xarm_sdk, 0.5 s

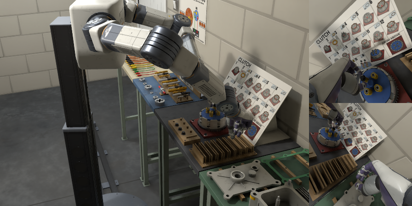R 567 -297 1021, 0 0 -100, 72 70 0, 10, tips 15 34 124, 23 59 125, 6 59 126, -10 40 66, -21 39 59. L 539 40 979, 0 -1 -100, -87 -49 1, 12, tips 15 -28 124, 15 -66 126, 6 -44 74, -9 -40 66, -21 -39 60. Base. Camera 291 -1412 1746, -2 89 -46, 100 1 -2
right.set_servo_cartesian([566.5, -296.9, 1021.4, -180.0, 0.0, 134.4])
right.set_gripper_position(89)
right.move_thumb(15.3, 34.2, 124.4)
right.move_index(23.2, 59.2, 125.0)
right.move_middle(6.0, 59.3, 125.6)
right.move_ring(-10.1, 40.0, 66.0)
right.move_little(-21.4, 39.2, 59.3)
left.set_servo_cartesian([539.2, 39.6, 979.1, 179.6, -0.4, -60.6])
left.set_gripper_position(106)
left.move_thumb(15.0, -27.9, 124.3)
left.move_index(15.0, -66.0, 125.7)
left.move_middle(6.4, -43.5, 74.0)
left.move_ring(-9.5, -39.8, 66.0)
left.move_little(-20.9, -39.1, 59.5)
base.move(0.0, 0.0, 0.0)

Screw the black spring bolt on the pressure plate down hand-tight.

right.set_servo_cartesian([566.8, -296.9, 1021.8, -180.0, 0.0, 134.4])
right.move_thumb(16.1, 34.7, 124.4)
right.move_ring(-10.1, 40.0, 65.5)
right.move_little(-20.7, 39.3, 58.8)
left.set_servo_cartesian([539.7, 40.1, 979.4, 179.7, -0.1, -20.3])
left.set_gripper_position(14)
left.move_thumb(15.0, -35.2, 124.3)
left.move_index(16.2, -57.1, 125.9)
left.move_middle(6.3, -43.6, 74.1)
left.move_ring(-9.5, -39.9, 65.4)
left.move_little(-20.6, -39.1, 59.7)
